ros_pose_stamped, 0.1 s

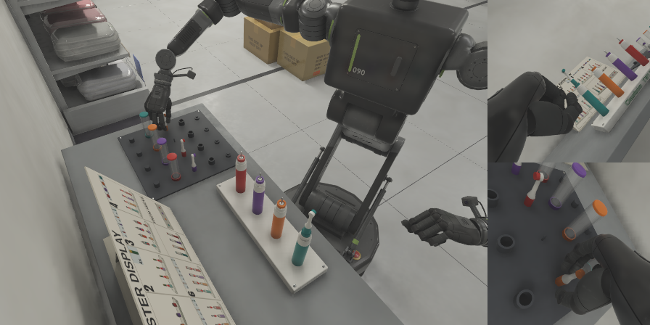R 366 -589 27, 0 0 -100, 94 33 0, 27, tips 15 26 124, 24 68 125, 6 68 126, -10 40 66, -21 39 59. L 387 248 118, 55 -57 -61, -25 59 -77, 0, tips 35 -65 102, 21 -42 64, 6 -40 64, -10 -38 59, -22 -37 55. Base. Camera 916 159 741, -57 -40 -72, -59 80 2
right_pose: {position: {x: 0.3655, y: -0.5886, z: 0.0273}, orientation: {x: -0.579, y: -0.815, z: -0.002, w: 0.002}}
right_gripper: {position: 0.0272}
right_thumb: {thumb_x: 0.0148, thumb_y: 0.0260, thumb_z: 0.1244}
right_index: {index_x: 0.0237, index_y: 0.0681, index_z: 0.1250}
right_middle: {middle_x: 0.0062, middle_y: 0.0684, middle_z: 0.1257}
right_ring: {ring_x: -0.0098, ring_y: 0.0403, ring_z: 0.0658}
right_little: {little_x: -0.0215, little_y: 0.0391, little_z: 0.0594}
left_pose: {position: {x: 0.3865, y: 0.2483, z: 0.1182}, orientation: {x: -0.237, y: 0.865, z: -0.388, w: 0.213}}
left_gripper: {position: 0.0000}
left_thumb: {thumb_x: 0.0347, thumb_y: -0.0651, thumb_z: 0.1022}
left_index: {index_x: 0.0207, index_y: -0.0422, index_z: 0.0637}
left_middle: {middle_x: 0.0058, middle_y: -0.0398, middle_z: 0.0642}
left_ring: {ring_x: -0.0099, ring_y: -0.0377, ring_z: 0.0588}
left_little: {little_x: -0.0221, little_y: -0.0374, little_z: 0.0549}
base: {forward: 0.0000, left: 0.0000, turn_left: 0.000}

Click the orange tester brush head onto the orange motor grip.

right_pose: {position: {x: 0.3662, y: -0.5891, z: 0.0236}, orientation: {x: -0.579, y: -0.815, z: -0.001, w: 0.001}}
right_gripper: {position: 0.0276}
right_thumb: {thumb_x: 0.0155, thumb_y: 0.0259, thumb_z: 0.1244}
right_middle: {middle_x: 0.0061, middle_y: 0.0684, middle_z: 0.1257}
right_ring: {ring_x: -0.0098, ring_y: 0.0403, ring_z: 0.0659}
right_little: {little_x: -0.0212, little_y: 0.0391, little_z: 0.0595}
left_pose: {position: {x: 0.3864, y: 0.2481, z: 0.1183}, orientation: {x: -0.238, y: 0.865, z: -0.388, w: 0.212}}
left_thumb: {thumb_x: 0.0347, thumb_y: -0.0649, thumb_z: 0.1014}
left_middle: {middle_x: 0.0058, middle_y: -0.0398, middle_z: 0.0641}
left_ring: {ring_x: -0.0100, ring_y: -0.0377, ring_z: 0.0587}
left_little: {little_x: -0.0217, little_y: -0.0371, little_z: 0.0549}
base: {forward: -0.0001, left: 0.0000, turn_left: 0.000}
